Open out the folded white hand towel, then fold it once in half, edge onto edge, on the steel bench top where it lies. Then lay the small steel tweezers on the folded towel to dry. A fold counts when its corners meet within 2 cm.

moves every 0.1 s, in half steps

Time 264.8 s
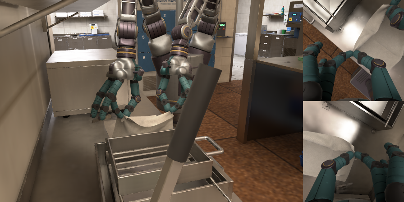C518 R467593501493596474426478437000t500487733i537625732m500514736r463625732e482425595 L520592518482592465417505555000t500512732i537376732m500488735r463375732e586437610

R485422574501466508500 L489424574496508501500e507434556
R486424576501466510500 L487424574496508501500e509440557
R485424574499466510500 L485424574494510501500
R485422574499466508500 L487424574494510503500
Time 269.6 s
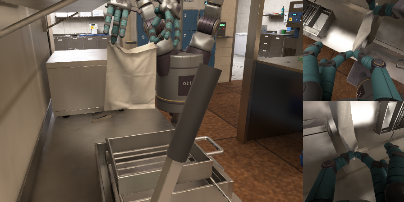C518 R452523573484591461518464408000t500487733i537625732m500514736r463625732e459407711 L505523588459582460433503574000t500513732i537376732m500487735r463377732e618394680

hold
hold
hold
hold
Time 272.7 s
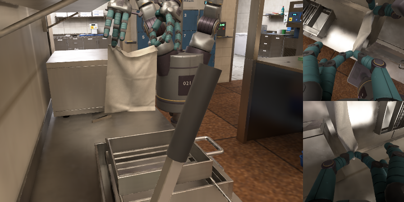C518 R453528568485591461514463408000t500487733i537625732m500514736r463625732e459405705 L506529584459582460433503574000t500513732i537376732m500487735r463377732e616395676

R519548441499510490500 L519548441500496498500t500488495m500519491r500499500
R516548439496512488500 L517548441499494496500t500486494m500522490
R517550443496512488500 L519550443499492496500t500484493m500525488
R517552443498516486500 L517550443499490494500t500483492m500527487
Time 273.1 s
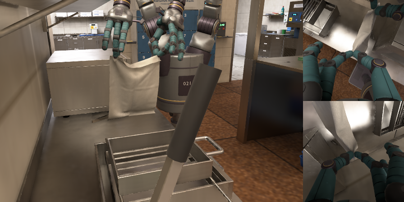C518 R456540555489592463502463407000t500487733i537625732m500514736r463625732e461400684 L509540570463584460430504572000t500512732i537376732m500488735r463375732e609398664

R517556441498520486500 L519556445499490492500t500481491m500530485e441516451
R516558439498520486500 L517558441499490492500e437520450
R517558441500518486500 L517558441499490492500
R517558441500518486500 L515556444499492494500
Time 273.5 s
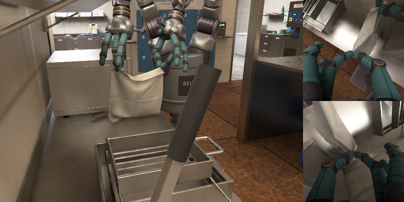C518 R460553541493594467484466407000t500487733i537625732m500514736r463625732e464400660 L513554557470586459427507568000t500512732i537376732m500488735r463375732e599402652

R517558441498518488500 L515556446499492494500
R517558443498520488500 L517558443499490494500
R515558444498520488500 L515558444499490492500
R515560442499524490500 L515558444501492494500
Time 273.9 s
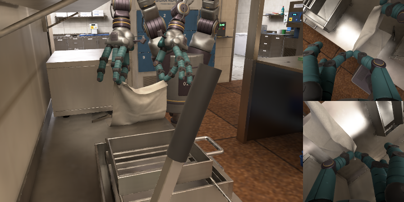C518 R463567529497595469468470410000t500487733i537625732m500514736r463625732e468404637 L516567545476588459423509564000t500512732i537376732m500488735r463375732e589409641

R517560441501530492500 L515558442503492496500
R519558441501534492500 L516558439506492497500
R519558441499534494500 L517558441506492499500
R515560442499534494500 L515558444506492499500
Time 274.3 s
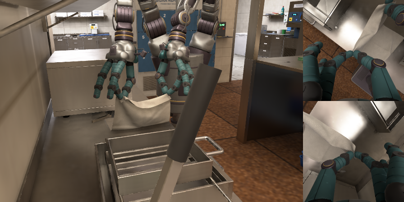C518 R466580516495596473445475420000t500487733i537625732m500514736r463625732e474412616 L519580532481591464420507560000t500512732i537376732m500488735r463375732e587420626

R517560441499534494500 L515558444504492499500e497564432
R515558444499534492500 L513556444504492499500
R517556443499534492500 L515556446506492499500
R515552448499530494500 L514552448506494499500
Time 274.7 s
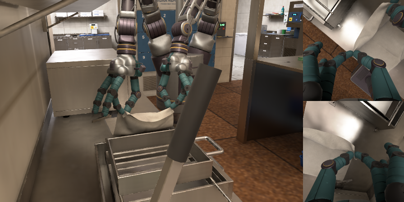C518 R469593503494597477425481437000t500487733i537625732m500514736r463625732e481422598 L522593520484594468417505555000t500512732i537376732m500488735r463375732e588434612

R516548450499528496500 L514548450504494499500
R514546452498526496500 L512544452502494500500
R514544452498524496500 L512544452502494500500
R514544454498524498500 L512544454504494498500
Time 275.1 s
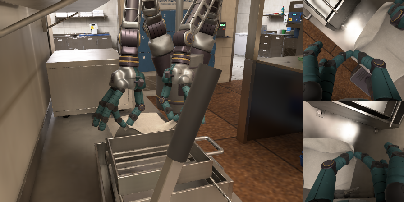C518 R471604493493598480414484452000t500487733i537625732m500514736r463625732e487433585 L525604509487595472415503552000t500512732i537376732m500488735r463375732e589447602

R514544452498526498500 L514544454504494498500t500483492m500526487r500501500
R514542454498526498500 L510542454502496500500t500482492m500528486e501572462
R511540460498524498500 L513540458502496500500t500481491m500530485e503572463
R512536466498518498500 L510534466502496500500t500483492m500527487e498566470
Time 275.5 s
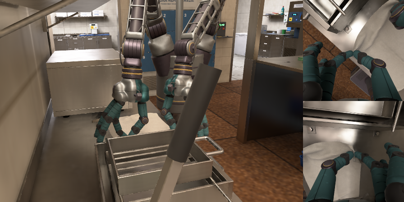C518 R474614483491598483406486469000t500487733i537625732m500514736r463625732e494445575 L527614499489597477413502549000t500512732i537376732m500488735r463377732e590461594

R509532473498512498500 L509530473502496500500t500481491m500529485
R507528475498510498500 L507530477t500483492m500527487
R507524477498508498500 L507526477500498500500t500487495i500502501m500520491r500501501
R506514487498504500500 L504514485t500486494i500501500m500522490
